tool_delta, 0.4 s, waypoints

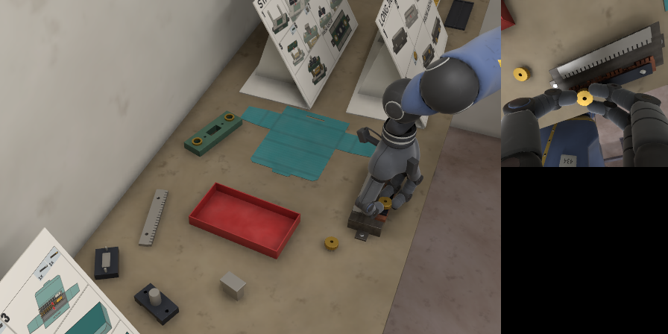R 257 941 865, 0 100 -1, 77 0 64, 15, tips 0 -22 159, 15 16 160, -15 15 160. Base. Camera 987, -1 69 72, 100 1 0

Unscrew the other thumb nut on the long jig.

R500501499500500436485t500511495i500492496m500492496 B500500500
